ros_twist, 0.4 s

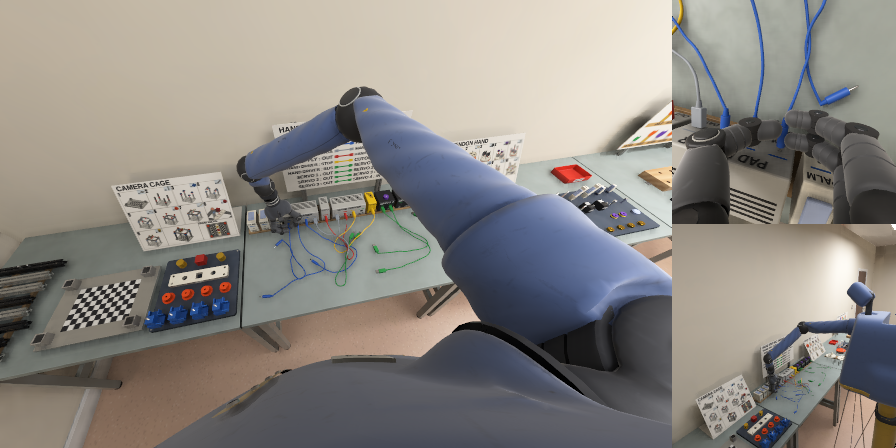R 786 66 41, -6 -19 -98, -14 97 -18, 2, tips 0 -14 159, 15 10 160, -15 12 160. Base. Head -12 52. Camera 132 -18 879, 60 -13 -79, -21 -98 0

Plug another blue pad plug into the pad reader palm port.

twist: {linear: {x: -0.004, y: 0.002, z: -0.002}, angular: {x: 0.00, y: 0.00, z: 0.00}}
gripper: {position: 0.000}
thumb: {thumb_x: 0.000, thumb_y: 0.004, thumb_z: -0.002}
index: {index_x: 0.000, index_y: -0.003, index_z: -0.001}
middle: {middle_x: 0.000, middle_y: -0.004, middle_z: -0.002}
cmd_vel: {linear: {x: 0.000, y: 0.000}, angular: {z: 0.000}}
head: {pan: 0.00, tilt: 0.00}
